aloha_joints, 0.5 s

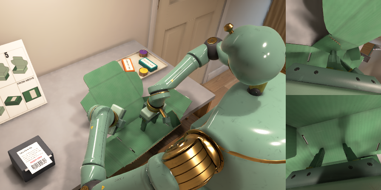R joints 90 15 -113 100 -132 79 67, 420 -30 16, 14 1 -99, -6 100 0, 59. L joints 40 33 -46 100 91 -76 77, 480 70 47, 17 -65 -74, 18 -72 67, 0. Torso joints 362. Base. Camera -131 626 954, 50 -55 -67, -68 -73 8
[0.698, 0.570, -0.804, 1.742, 1.581, -1.327, 1.348, 0.00, 1.564, 0.254, -1.968, 1.754, -2.303, 1.386, 1.167, 0.54, 0.362, 0.000, 0.000, 0.000]

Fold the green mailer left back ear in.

[0.509, 0.800, -0.606, 1.795, 1.995, -1.324, 0.907, 0.00, 1.540, 0.248, -1.978, 1.734, -2.319, 1.368, 1.178, 0.54, 0.361, 0.000, 0.000, 0.000]
